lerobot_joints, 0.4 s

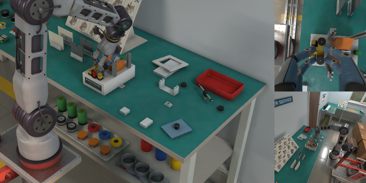R joints 11 1 120 23 67 -26, 693 20 119, -3 37 -93, 100 8 0, 16, tips 18 -18 146, 18 15 145, -18 20 147, -18 -20 146. Torso joints 156. Base. Camera -389 -1053 1100, 62 51 -59, 64 -76 2
{"j1.pos": 10.8, "j2.pos": 0.8, "j3.pos": 119.7, "j4.pos": 22.9, "j5.pos": 67.2, "j6.pos": -26.0, "grip.pos": 13, "thumb_x.pos": 18.4, "thumb_y.pos": -17.6, "thumb_z.pos": 145.8, "index_x.pos": 18.4, "index_y.pos": 14.6, "index_z.pos": 145.1, "middle_x.pos": -18.4, "middle_y.pos": 20.2, "middle_z.pos": 146.6, "ring_x.pos": -18.4, "ring_y.pos": -19.9, "ring_z.pos": 146.4, "t1.pos": 155.5, "forward.pos": 0.0, "left.pos": 0.0, "turn_left.pos": 0.0}

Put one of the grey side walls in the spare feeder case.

{"j1.pos": 10.8, "j2.pos": 0.8, "j3.pos": 119.7, "j4.pos": 22.9, "j5.pos": 67.1, "j6.pos": -25.9, "grip.pos": 24, "thumb_x.pos": 18.4, "thumb_y.pos": -22.7, "thumb_z.pos": 146.5, "index_x.pos": 18.4, "index_y.pos": 22.7, "index_z.pos": 146.7, "middle_x.pos": -18.4, "middle_y.pos": 22.7, "middle_z.pos": 146.7, "ring_x.pos": -18.4, "ring_y.pos": -22.7, "ring_z.pos": 146.8, "t1.pos": 155.5, "forward.pos": 0.0, "left.pos": 0.1, "turn_left.pos": 0.0}
